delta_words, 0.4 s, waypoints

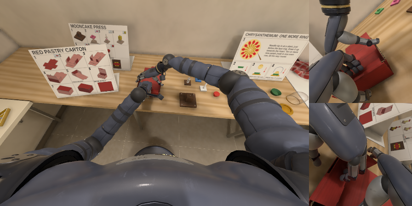R -29 562 473, -1 100 0, -98 -1 19, 96, tips 15 -37 106, 26 140 100, 4 141 114, -17 142 101, -31 124 85. L -36 563 402, 3 98 20, -16 20 -97, 47, tips 15 -16 124, 21 -77 125, 4 -78 125, -12 -78 122, -27 -81 109. Base. Camera 614, 0 87 50, 100 0 0

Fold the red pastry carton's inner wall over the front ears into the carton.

R right 1 down 6 away 2 cw 2t500500500i500500500m499509491r499499500l500500500 L right 1 down 9 away 5 tipnear 3 cw 4 tipleft 1 close 5t500495500i500500501m500501500r500506500l500506500 B500500500
